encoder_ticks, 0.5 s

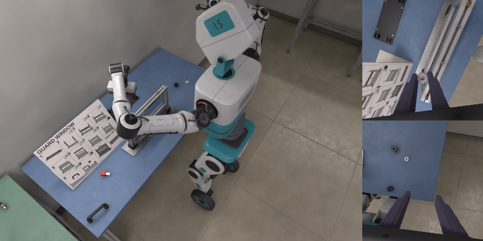R joints 123 74 -95 113 -71 110 42, 359 -360 1103, 0 0 -100, 0 -100 0, 57. L joints 127 54 -116 101 -69 90 -18, 452 294 1058, 1 -1 -100, -87 -50 -1, 22. Torso joints 370. Base. Camera -272 803 2116, 34 -46 -82, -81 -58 -1
3447,2887,963,3331,1246,3304,2529,57,3490,2664,725,3193,1263,3072,1840,22,370,0,0,2048

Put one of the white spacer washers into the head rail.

3446,2888,962,3331,1244,3303,2528,57,3527,2823,694,3263,1205,3118,1771,0,370,0,0,2048
